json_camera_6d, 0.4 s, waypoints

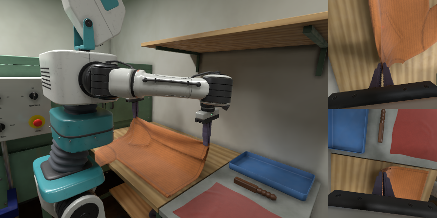R 209 166 849, 3 97 26, -74 19 -65, 4. L -211 55 1298, 0 97 24, -74 16 -65, 7. Base. Camera 1257, 3 -98 -21
{"right": {"position": [0.209, 0.166, 0.849], "rotation": [0.674, 0.173, -0.718, -0.738, 0.192, -0.646], "gripper": 0.004}, "left": {"position": [-0.211, 0.055, 1.298], "rotation": [0.673, 0.174, -0.719, -0.739, 0.165, -0.653], "gripper": 0.007}, "base": [0.000, 0.000, 0.000]}

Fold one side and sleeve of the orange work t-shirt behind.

{"right": {"position": [0.236, 0.192, 0.880], "rotation": [0.673, 0.173, -0.719, -0.737, 0.227, -0.636], "gripper": 0.003}, "left": {"position": [-0.184, 0.081, 1.329], "rotation": [0.673, 0.176, -0.718, -0.738, 0.213, -0.640], "gripper": 0.008}, "base": [0.000, 0.000, 0.000]}
